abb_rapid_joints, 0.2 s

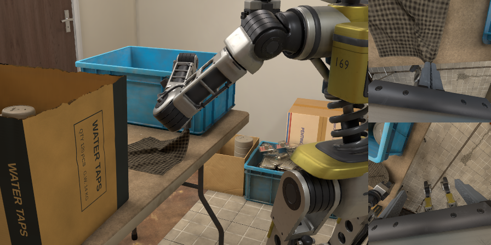R joints 100 7 -77 73 -84 106 -112, 466 8 379, 0 0 -100, 0 -100 0, 110. L joints 25 40 -25 103 47 -106 57, 417 287 109, 0 0 -100, 47 -88 0, 2. Torso joints 449. Camera -835 703 597, 89 -29 -34, -31 -95 0
T_ROB_R: MoveAbsJ [99.7,7.3,-77.4,73.3,-84.5,105.9,-112.2], vmax, fine, tool0;
T_ROB_R: g_MoveTo 110.0;
T_ROB_L: MoveAbsJ [24.8,40.3,-25.1,103.1,47.5,-106.4,57.0], vmax, fine, tool0;
T_ROB_L: g_MoveTo 1.7;
Set_torso [449.1];

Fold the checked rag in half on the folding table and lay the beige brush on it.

T_ROB_L: MoveAbsJ [23.1,48.5,-24.8,108.1,54.4,-104.6,67.7], vmax, fine, tool0;
T_ROB_L: g_MoveTo 0.0;
